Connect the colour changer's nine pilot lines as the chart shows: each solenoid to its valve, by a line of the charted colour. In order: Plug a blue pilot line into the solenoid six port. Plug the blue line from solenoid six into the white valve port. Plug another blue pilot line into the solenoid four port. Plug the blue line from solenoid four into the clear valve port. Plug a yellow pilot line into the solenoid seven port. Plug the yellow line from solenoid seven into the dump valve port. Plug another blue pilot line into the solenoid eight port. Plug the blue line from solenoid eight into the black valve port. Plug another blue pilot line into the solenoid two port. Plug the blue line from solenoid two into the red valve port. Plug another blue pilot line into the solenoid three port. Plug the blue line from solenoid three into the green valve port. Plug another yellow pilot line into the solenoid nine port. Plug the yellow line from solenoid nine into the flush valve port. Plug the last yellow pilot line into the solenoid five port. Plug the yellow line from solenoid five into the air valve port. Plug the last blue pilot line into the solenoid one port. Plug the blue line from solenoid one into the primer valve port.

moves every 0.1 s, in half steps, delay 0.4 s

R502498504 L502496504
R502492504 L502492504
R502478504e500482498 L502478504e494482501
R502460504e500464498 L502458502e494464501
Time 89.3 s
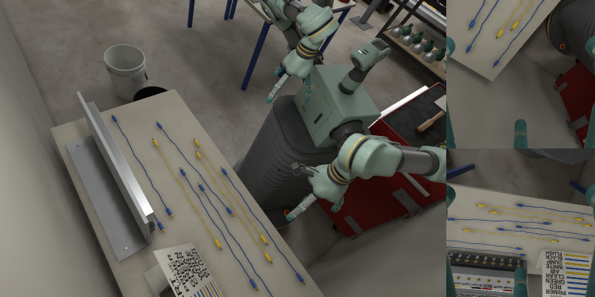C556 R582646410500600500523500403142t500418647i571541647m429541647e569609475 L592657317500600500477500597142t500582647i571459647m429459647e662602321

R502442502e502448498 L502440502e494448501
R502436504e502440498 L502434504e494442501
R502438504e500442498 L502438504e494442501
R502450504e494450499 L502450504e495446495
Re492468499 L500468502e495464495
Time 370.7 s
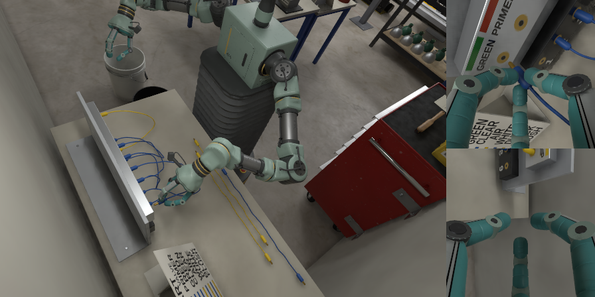C556 R428682461478566428409460492026t500479647i518511646m482511646e448678564 L493705329437566459481537591011t500513646i510494645m487491647e598685356

L491498493t500498500m505504497
L495500495
L498500496
L500500496
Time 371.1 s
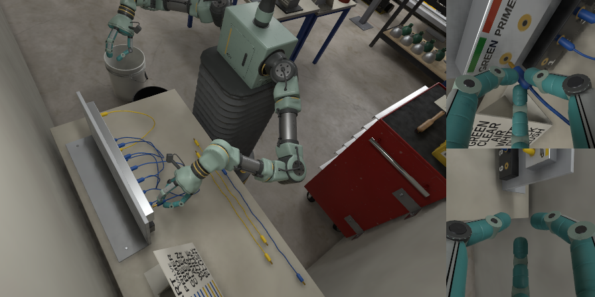C556 R428682461478566428409460492026t500479647i518511646m482511646e448678564 L491706327437567459481537591011t500513646i510494645m487491647e597686356

L498500498
L498498498
Lt500496498m502503498
hold
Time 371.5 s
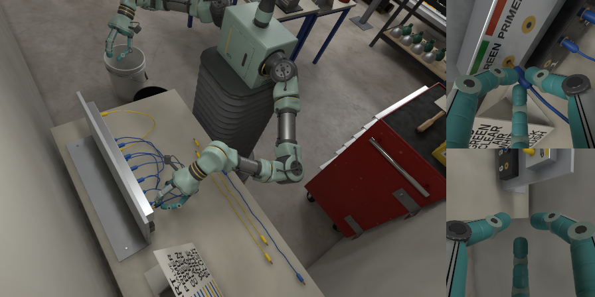C556 R428682461478566428409460492026t500479647i518511646m482511646e448678564 L490706326437566459481537591011t500514647i510494645m488491647e595686356

hold
hold
hold
L500496500
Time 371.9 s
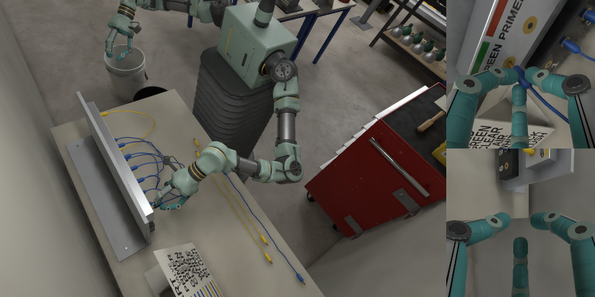C556 R428682461478566428409460492026t500479647i518511646m482511646e448678564 L490706325437566459481537591011t500514646i510494645m488491646e594686356

hold
L496496499t500497499m502505499
L496496499
hold
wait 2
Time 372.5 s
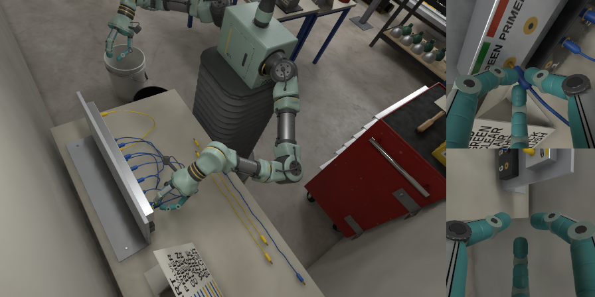C556 R428682461478566428409460492026t500479647i518511646m482511646e448678564 L490706325437566459481537591011t500514646i510494645m488491646e594686356

Lt500498499m503502499
L498498500t500499500m501501500
Lt500501500m499500500
Lt500502500i502499500m498499500
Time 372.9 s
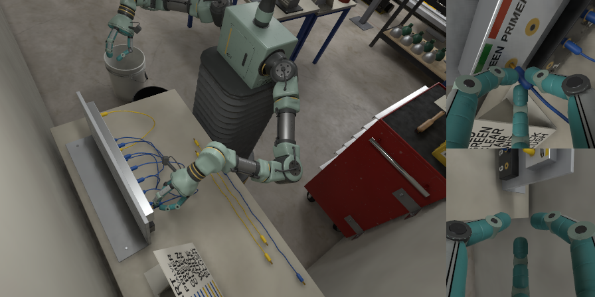C556 R428682461478566428409460492026t500479647i518511646m482511646e448678564 L489706325437567459481537591012t500514646i510494645m487492647e593686356

Lt500504500i504498500m497498500
Lt500505500i505497500m496498500
Lt500507500i507496501m495497500
hold
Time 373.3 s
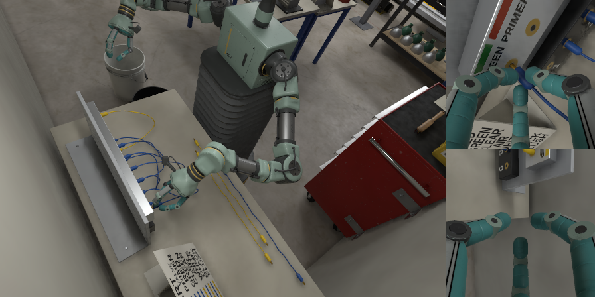C556 R428682461478566428409460492026t500479647i518511646m482511646e448678564 L489706325437567459481537591012t500514647i510494645m486492647e593686356

Li505497502
hold
L504498501498500502500
L506504503492498513500m500500499
